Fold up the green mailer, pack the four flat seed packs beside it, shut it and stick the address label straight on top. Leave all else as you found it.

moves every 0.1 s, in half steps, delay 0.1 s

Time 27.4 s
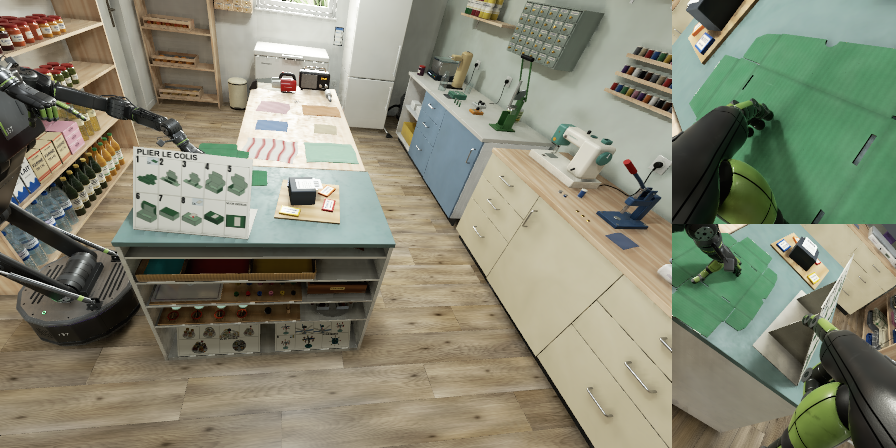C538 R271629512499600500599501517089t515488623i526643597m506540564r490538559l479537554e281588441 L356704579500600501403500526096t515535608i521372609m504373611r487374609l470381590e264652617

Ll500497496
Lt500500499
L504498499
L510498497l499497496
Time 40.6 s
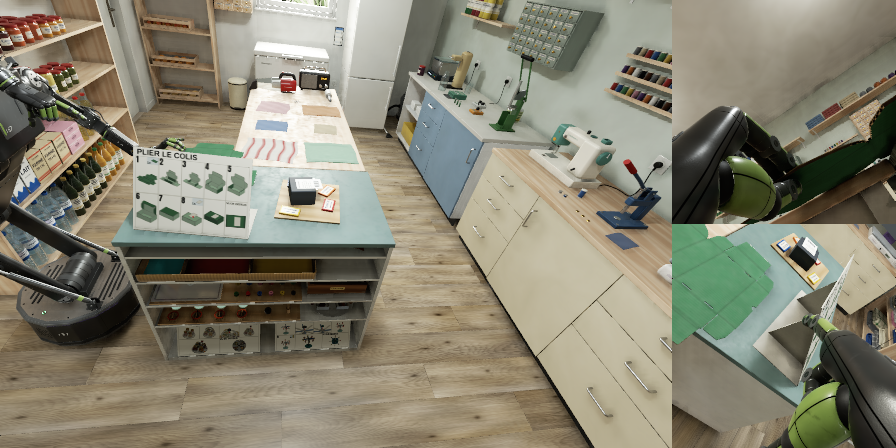C538 R270629512500600500599500517089t515488623i526643597m506540564r490538559l479537554e281588441 L320706632598520504480598499000t516462624i522450625m504450625r487451622l472412610e207678637

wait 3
Li497518491m500506497r502506497
hold
hold
L499496496
L499496493 B500502500
L499498490 B500504500
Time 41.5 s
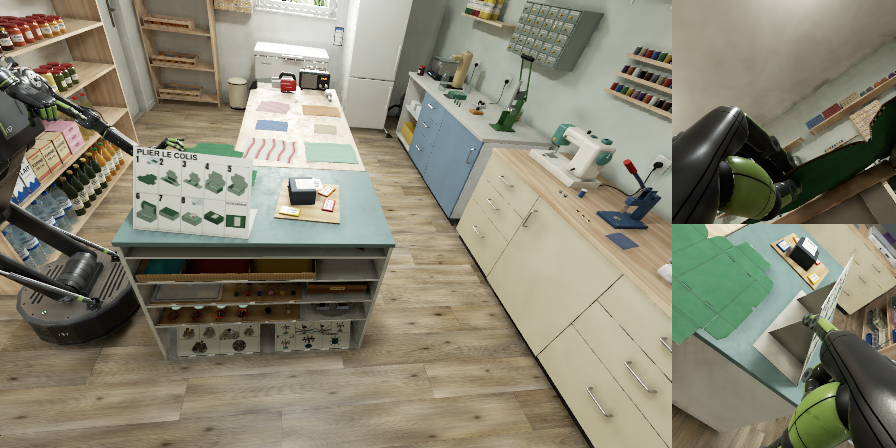C538 R270629513500600500599500517089t515488623i526643597m506540564r490538559l479537554e281588441 L320706631598520504480598499000t516462624i521450625m504450625r488451622l473413610e207678637

L501498489 B499506500
L503498485 B499508500
L503498482 B499510500
L505498478 B499511500
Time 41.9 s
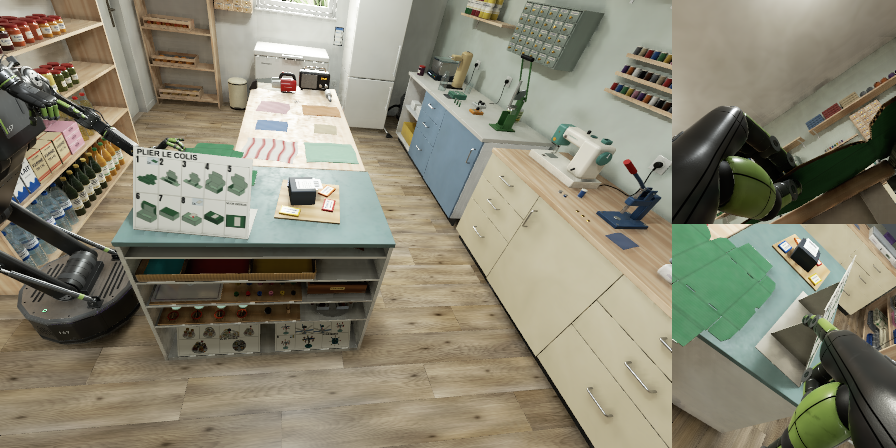C538 R269629516500600500599500517089t515488623i526643597m506540564r490538559l479537554e281588444 L320706631598520504480598499000t516462624i521450625m504450625r488451622l473413610e207679639

L505498475 B499512500
L506498474 B499513500
L507498471 B499515500
L507496471 B498515500
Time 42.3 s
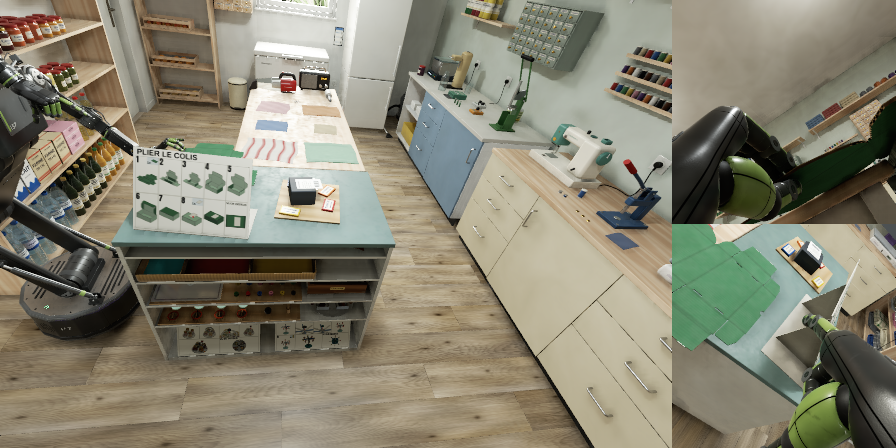C538 R268629521500600500599500517089t515488623i526643597m506540564r490538559l479537554e279588450 L320706631598520504480598499000t516462624i521450625m504450625r488451622l473413610e206681643

L507498471 B498515500
L505498469 B499516500
L505498466 B499516500
L507498471 B498515500
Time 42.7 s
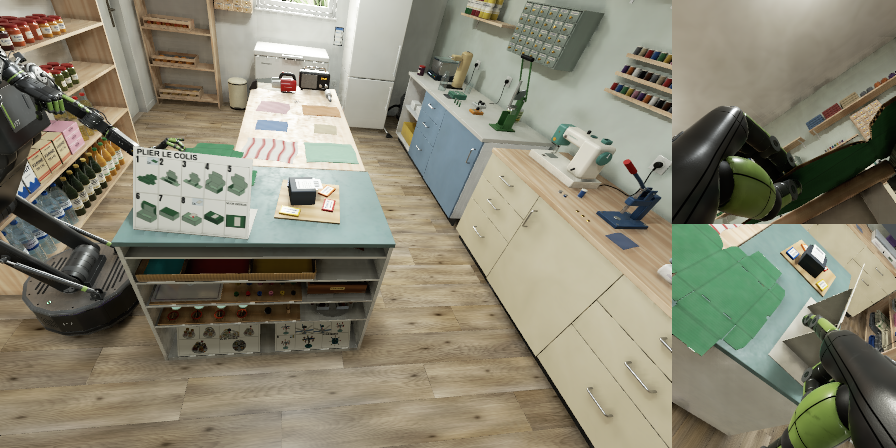C538 R266629528500600500599500517089t515488623i526643597m506540564r490538559l479537554e277588457 L320706631598520504480598499000t516462624i521450625m504450625r488451622l473413610e206683647

L505496472 B498514500
L505496472 B499514500
L505498475 B499512500
L505498478 B499511500
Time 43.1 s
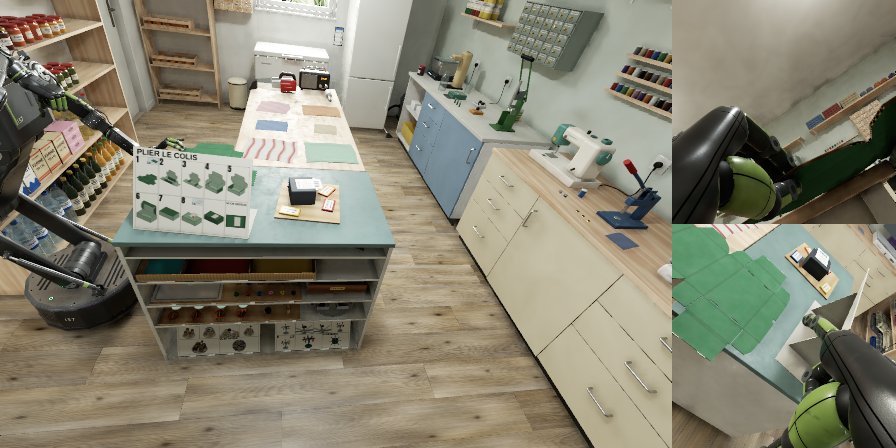C538 R264629534500600500599500517089t515488623i526643597m506540564r490538559l479537554e276588463 L320706632598520504480598499000t516462624i521450625m504450625r488451622l473413610e205685650

L503498479 B499510500
L501498483 B499508500
L501498489 B500506500
L501496492 B500504500
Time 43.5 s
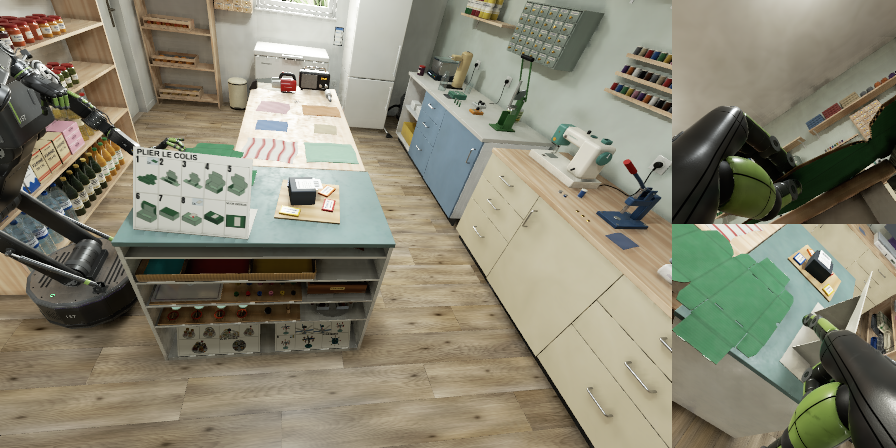C538 R263629538500600500599500517089t515488623i526643597m506540564r490538559l479537554e275588466 L320706632598520504480598499000t516462624i521450625m504450625r488451622l473413610e205686652

L500498494
L499498496
hold
Lm501505498r500506496
